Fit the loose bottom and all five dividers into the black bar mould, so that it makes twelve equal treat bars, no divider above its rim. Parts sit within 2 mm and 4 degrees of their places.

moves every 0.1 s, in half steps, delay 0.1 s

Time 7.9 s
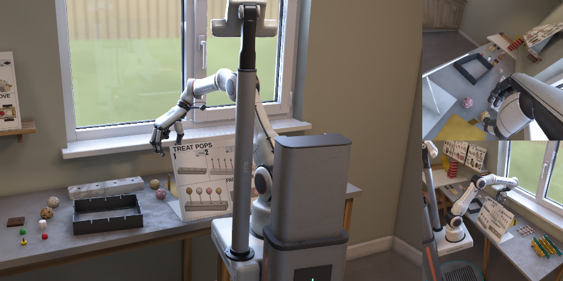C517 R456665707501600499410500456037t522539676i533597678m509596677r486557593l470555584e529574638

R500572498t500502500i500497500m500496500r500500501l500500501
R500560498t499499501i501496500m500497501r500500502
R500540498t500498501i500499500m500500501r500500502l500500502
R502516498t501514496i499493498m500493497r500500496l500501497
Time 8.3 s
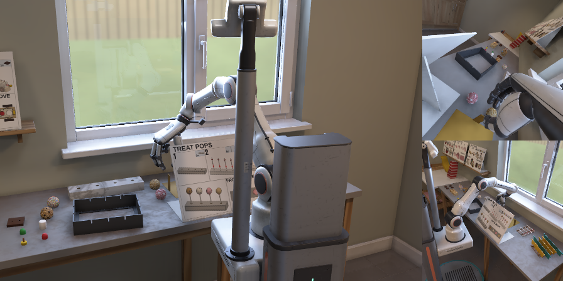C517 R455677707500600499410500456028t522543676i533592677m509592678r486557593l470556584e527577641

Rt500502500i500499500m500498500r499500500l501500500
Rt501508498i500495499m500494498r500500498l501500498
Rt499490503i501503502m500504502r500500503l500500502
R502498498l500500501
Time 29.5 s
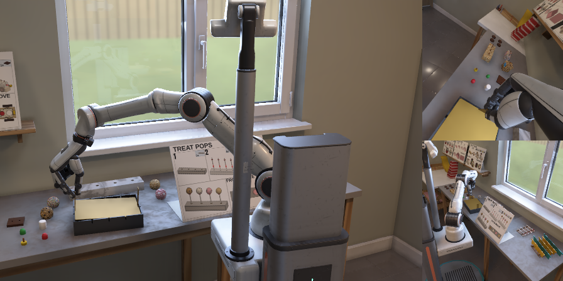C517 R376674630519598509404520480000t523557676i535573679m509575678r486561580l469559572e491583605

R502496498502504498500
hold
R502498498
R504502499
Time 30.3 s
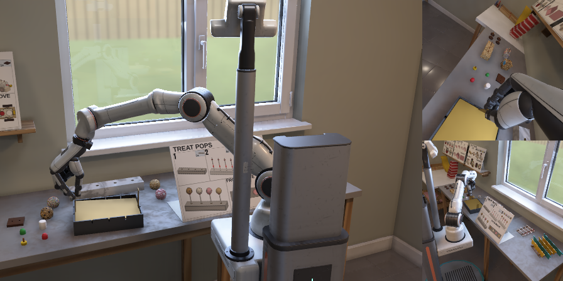C517 R375676630519598510404521482000t523557676i535573679m509575678r486561580l469559572e491583605

R502508498501500496500
R502508498
R500508498
R500508498t502538482i494480491
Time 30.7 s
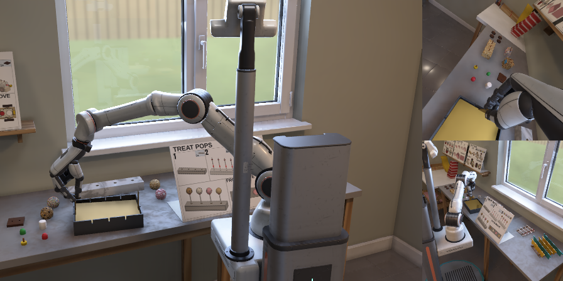C517 R375679630520597510404522481000t523557676i535573679m509575678r486561580l469559572e490584605

R500508498
R502508498503500496500
R502508498i492484493
R502508498
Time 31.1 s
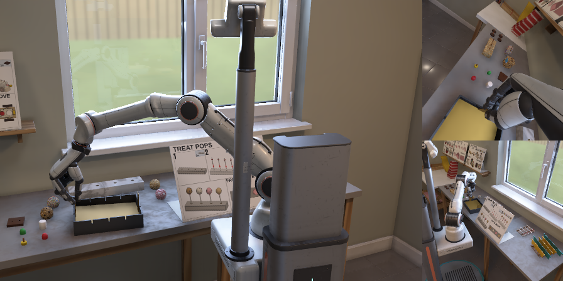C517 R375682630521597510404523482000t523556676i536573679m509575678r486561580l469559572e489586605

R502508498500500498500
R502508498i493481491
R502508498501500496500
R500508498t502538482i495479490
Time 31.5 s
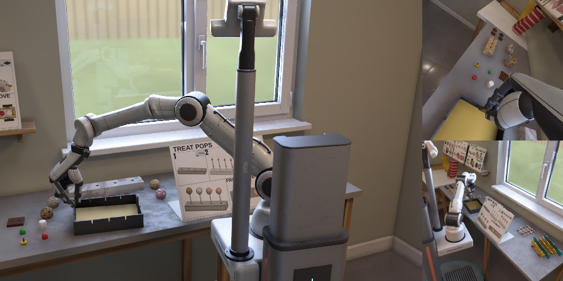C517 R375684630523597510405524482000t521557676i531573678m509575678r486561580l469559572e488587605

R500508498i496477490
R502508498i495480491m499487494
R502508498i490487494
R500508500503498496500i491485494
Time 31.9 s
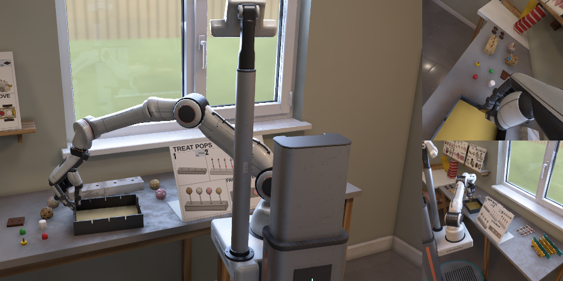C517 R374687629523597510405525482000t520557676i535573678m509575678r486561580l469559572e487588605

R500506500t505538482i493482492
R502504500i494480491
R504502501500500500500
hold
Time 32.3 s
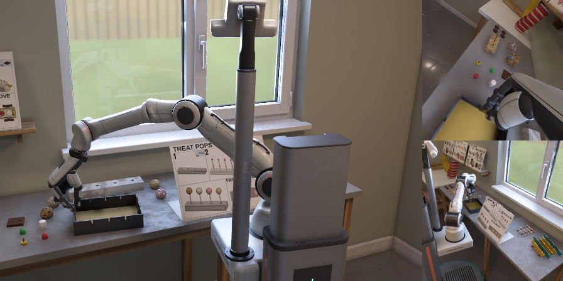C517 R374687629523597511405525482000t521556676i536572678m509575678r486561580l469559572e486589605

hold
R504502501500500500500t502522492i496490496m500493497
Rt500502500i500499500m500499500
R504500503t500499500i500501500m500501500
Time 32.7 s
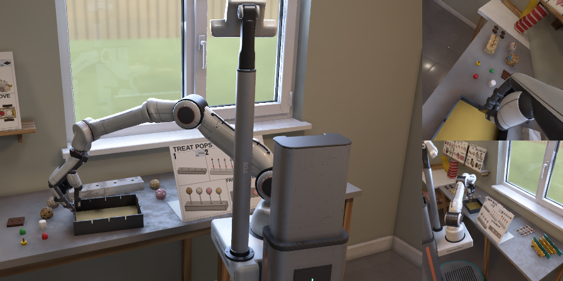C517 R374687629523597510405524482000t521555677i536572678m509575678r486561580l469559572e486589605

Rt500499500i500502500m500502500
R506498503t500499499i500503500m500502500
Rt500499499m500503499
Rt500493499i501509499m500508499r500498503l500499502
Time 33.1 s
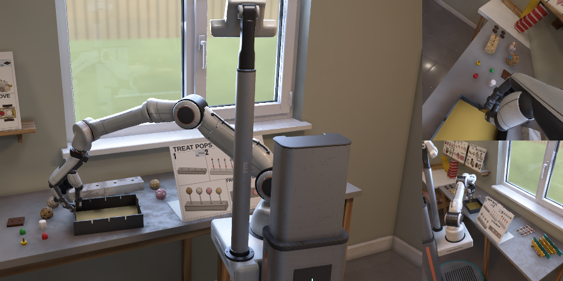C517 R374687630523597511405525482003t521553676i536576679m509578678r486561580l469559572e486589606

R502496498t500490500i499515499m500512499r500499505l501497508
Rt500493500i498515499m500509500r500498505l500499506
Ri497506500r500498509l500499503
Rl500500502
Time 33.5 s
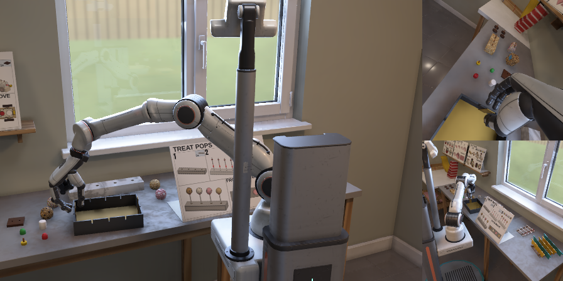C517 R374687630524597511405525482024t521545676i534590678m509589677r486557588l469557578e486589606

Rm500499500r500499506l501500503
R502496498i500499500r500500503l500501504
R504482499r500500502l501500502
R504466499l500500502
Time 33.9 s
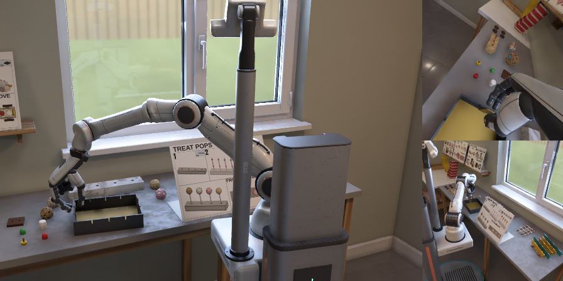C517 R375685630523597511405525482023t521545676i534589678m509588677r486557593l469557582e487588605

R506444503
R509430505500502502500l500499501
R523428509497506506500r500500501l501499501
R536436513493508507500
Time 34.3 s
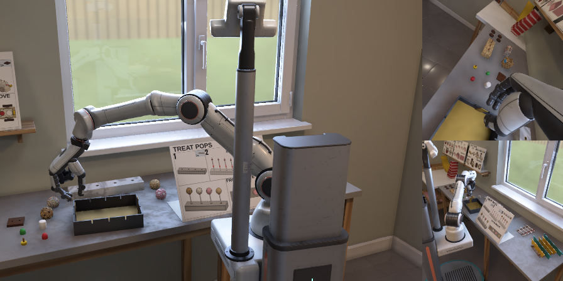C517 R378671631521597509404522485023t521545676i534589678m509588677r486557594l470556584e492582605

R548444517493512509500l501499501
R554454518493512509500
R546466515493510507500
R531478509495506505500
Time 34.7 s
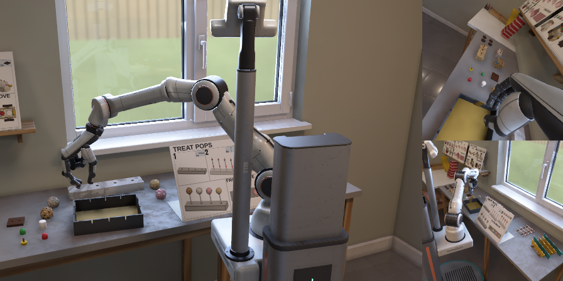C517 R386663634514599503401515491023t521545676i534589678m509588677r486557594l470555585e504571605

R514492504498502502500
hold
hold
hold
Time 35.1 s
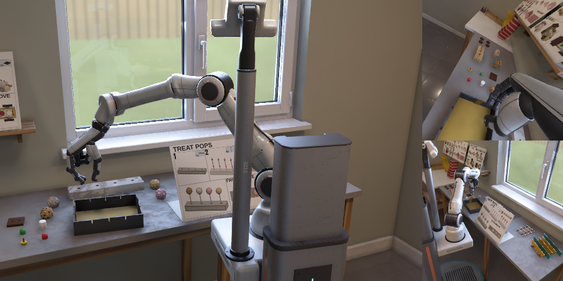C517 R388662635514599501401514492023t521545676i534589678m509588677r486557594l470555585e506570605

R516482504500506502500
R528464514500510502500
R543444524499514504500
R552436532499518506500i500499500
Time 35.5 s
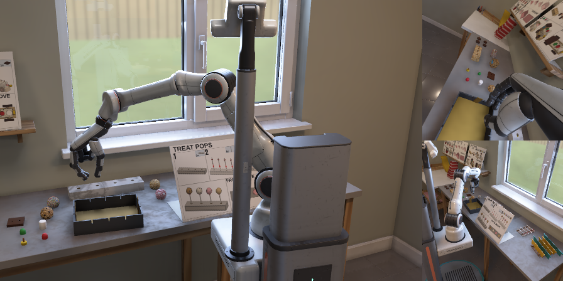C517 R394653639511599500401511500023t521545676i534589678m509588677r486557594l470555585e512565604

R557428537499520506500t501505499i499498499m500498499r500500499l500500499
R563428539501520504500t500501500i500499500m500500501l500501500
R571436541502520502500t501506499i500498500m500498500r500500498l500500499
R579444544500522502500t500499501i500501501m500500501r499500500l500500501
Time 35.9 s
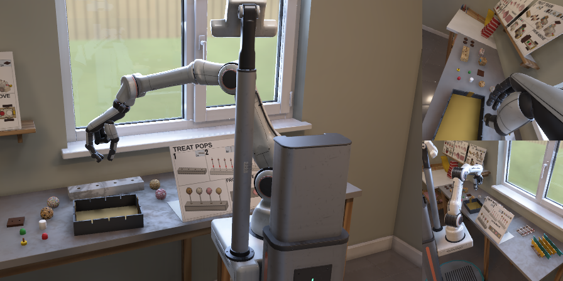C517 R406640647506600499401507514019t522547676i534587678m509587678r486557593l470556584e527558600

R582452548500522502500t500502500i500499500m500498499l500499500
R585458555502522502500t500507498i499496499m500495498r500501496l500501497
R585464557502522500500t500499500i500499500m500500501r500500501l501500500
R587466557502522500500i500501500m500502501r500500501
